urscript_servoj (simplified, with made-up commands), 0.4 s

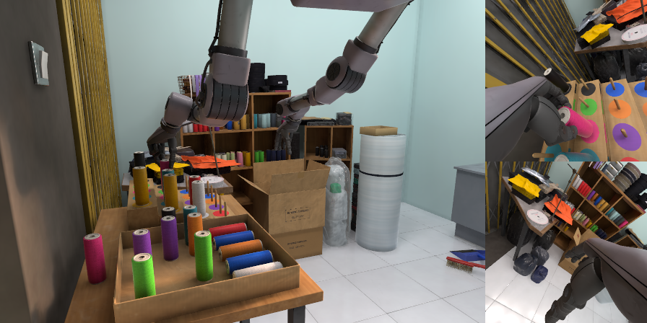R joints 27 -14 48 -22 -40 15, 624 -130 184, 0 0 -100, 100 0 0, 96, tips 15 -12 123, 26 105 124, 5 106 125, -16 106 122, -40 102 103. L joints 0 8 87 -13 -56 37, 477 378 196, 0 0 -100, -86 -51 0, 31, tips 15 -23 124, 22 -68 125, 5 -69 125, -12 -43 56, -28 -40 50. Torso joints 732. Base. Camera -616 455 420, 93 -30 -20, -31 -95 -2
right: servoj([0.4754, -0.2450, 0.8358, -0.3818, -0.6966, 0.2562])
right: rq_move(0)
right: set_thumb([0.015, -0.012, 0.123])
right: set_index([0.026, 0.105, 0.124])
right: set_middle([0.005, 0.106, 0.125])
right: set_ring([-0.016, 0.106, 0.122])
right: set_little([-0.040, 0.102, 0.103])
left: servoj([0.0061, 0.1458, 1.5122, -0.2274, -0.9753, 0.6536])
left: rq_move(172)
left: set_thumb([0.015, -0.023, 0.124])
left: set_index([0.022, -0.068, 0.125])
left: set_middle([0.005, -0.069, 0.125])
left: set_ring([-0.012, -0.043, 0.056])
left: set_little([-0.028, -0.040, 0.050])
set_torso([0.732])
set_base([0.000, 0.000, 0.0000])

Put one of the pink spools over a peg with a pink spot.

right: servoj([0.4754, -0.2447, 0.8360, -0.3806, -0.6969, 0.2554])
left: servoj([0.0087, 0.1371, 1.4412, -0.2520, -0.9009, 0.6785])
left: rq_move(211)
left: set_thumb([0.017, -0.040, 0.120])
left: set_index([0.021, -0.060, 0.123])
left: set_middle([0.005, -0.060, 0.122])
left: set_little([-0.027, -0.040, 0.051])
